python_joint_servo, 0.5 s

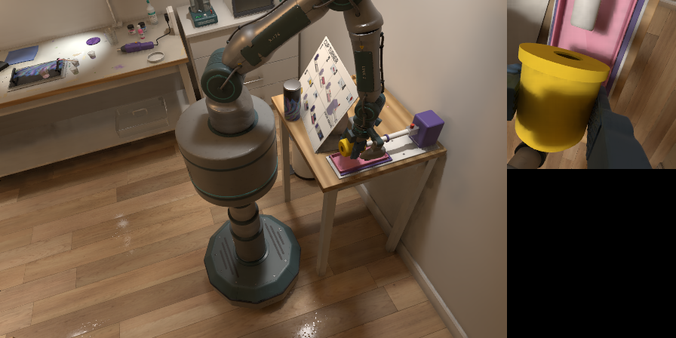R joints 28 46 122 23 16 132, 418 -175 926, 0 12 -99, -5 -99 -12, 66. Torso joints 352. Base. Camera -131 -871 1843, 15 64 -75, 94 -34 -10
arm.servo_j([0.489, 0.803, 2.131, 0.406, 0.283, 2.310])
arm.gripper.move(0.066)
torso.move(0.352)
base.move(0.000, 0.000, 0.000)

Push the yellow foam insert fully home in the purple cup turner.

arm.servo_j([0.487, 0.831, 2.123, 0.447, 0.261, 2.272])
arm.gripper.move(0.056)
